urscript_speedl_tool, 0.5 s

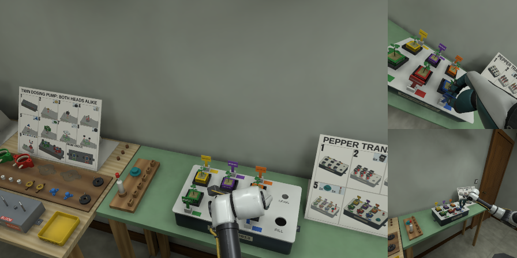R 121 845 633, -3 100 5, 41 -3 91, 0, tips 15 40 124, 24 53 125, 7 54 125, -10 43 56, -22 42 51. Base. Camera 997, -3 63 78, 100 6 0

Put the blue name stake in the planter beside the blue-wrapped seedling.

speedl(in_tool([0.000, -0.001, 0.002, 0.00, 0.00, 0.00]), a=5)
rq_move(212)
set_thumb([-0.001, -0.023, 0.002])
set_index([0.002, 0.022, 0.001])
set_middle([0.001, 0.019, 0.002])
set_ring([0.000, -0.005, 0.014])
set_little([-0.001, -0.001, 0.004])
set_base([0.000, 0.000, 0.000])
